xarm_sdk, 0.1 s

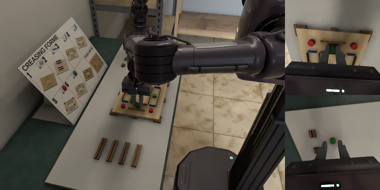R 561 -371 52, 0 0 -100, -100 0 0, 30. L 469 77 53, 0 0 -100, 100 0 0, 17. Base. Camera 295 738 733, 16 -72 -68, -98 -22 0
right.set_servo_cartesian([560.9, -370.8, 51.6, -179.9, 0.2, -90.2])
right.set_gripper_position(231)
left.set_servo_cartesian([468.6, 76.7, 53.2, -179.9, 0.2, 89.7])
left.set_gripper_position(130)
base.move(0.0, 0.0, 0.0)

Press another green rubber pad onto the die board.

left.set_servo_cartesian([468.5, 76.5, 51.0, -180.0, 0.2, 89.7])
left.set_gripper_position(0)
base.move(-0.1, -0.1, 0.0)
